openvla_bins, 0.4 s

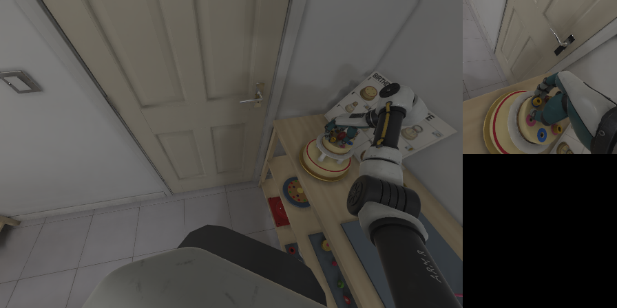R 409 -61 680, -2 59 81, -72 -57 40, 31, tips 15 22 124, 24 68 126, 6 68 125, -10 42 63, -22 40 57. Base. Camera 695, 0 -59 -80

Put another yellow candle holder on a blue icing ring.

131 120 116 129 128 129 72 128 130 128 128 128 128 128 128 128 128 127 129 128 128 130 128 128 128
